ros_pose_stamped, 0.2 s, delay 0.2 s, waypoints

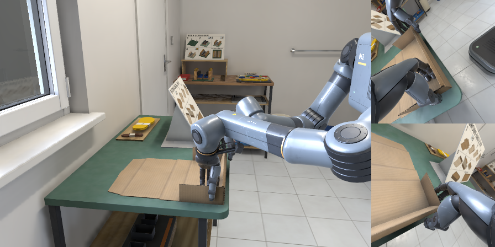R 534 -124 51, -1 1 -100, 65 -76 -1, 65, tips 16 14 123, 29 105 121, 6 86 125, -16 83 121. L 562 125 25, 0 26 -97, -2 96 26, 44, tips 17 -16 123, 26 -75 124, 6 -79 123, -16 -82 121. Base. Camera 515 919 489, 15 -94 -29, -99 -16 -1
right_pose: {position: {x: 0.5335, y: -0.1243, z: 0.0512}, orientation: {x: -0.938, y: -0.348, z: 0.004, w: 0.005}}
right_gripper: {position: 0.0654}
right_thumb: {thumb_x: 0.0165, thumb_y: 0.0140, thumb_z: 0.1234}
right_index: {index_x: 0.0291, index_y: 0.1055, index_z: 0.1214}
right_middle: {middle_x: 0.0056, middle_y: 0.0864, middle_z: 0.1247}
right_ring: {ring_x: -0.0158, ring_y: 0.0827, ring_z: 0.1213}
left_pose: {position: {x: 0.5616, y: 0.1248, z: 0.0251}, orientation: {x: -0.010, y: 0.991, z: 0.132, w: 0.001}}
left_gripper: {position: 0.0441}
left_thumb: {thumb_x: 0.0173, thumb_y: -0.0163, thumb_z: 0.1233}
left_index: {index_x: 0.0261, index_y: -0.0747, index_z: 0.1239}
left_middle: {middle_x: 0.0056, middle_y: -0.0793, middle_z: 0.1234}
left_ring: {ring_x: -0.0157, ring_y: -0.0819, ring_z: 0.1209}
base: {forward: 0.0000, left: 0.0000, turn_left: 0.000}

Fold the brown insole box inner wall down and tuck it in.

right_pose: {position: {x: 0.5465, y: -0.1425, z: 0.0812}, orientation: {x: -0.891, y: -0.455, z: 0.004, w: 0.006}}
right_gripper: {position: 0.0635}
right_thumb: {thumb_x: 0.0168, thumb_y: 0.0160, thumb_z: 0.1234}
right_index: {index_x: 0.0281, index_y: 0.0960, index_z: 0.1246}
right_middle: {middle_x: 0.0056, middle_y: 0.0816, middle_z: 0.1247}
right_ring: {ring_x: -0.0159, ring_y: 0.0793, ring_z: 0.1213}
left_pose: {position: {x: 0.5594, y: 0.1265, z: 0.0111}, orientation: {x: -0.008, y: 0.990, z: 0.141, w: -0.006}}
left_gripper: {position: 0.0491}
left_thumb: {thumb_x: 0.0186, thumb_y: -0.0256, thumb_z: 0.1235}
left_index: {index_x: 0.0282, index_y: -0.0949, index_z: 0.1250}
left_middle: {middle_x: 0.0056, middle_y: -0.0888, middle_z: 0.1254}
left_ring: {ring_x: -0.0153, ring_y: -0.0827, ring_z: 0.1209}
base: {forward: 0.0001, left: 0.0000, turn_left: -0.001}
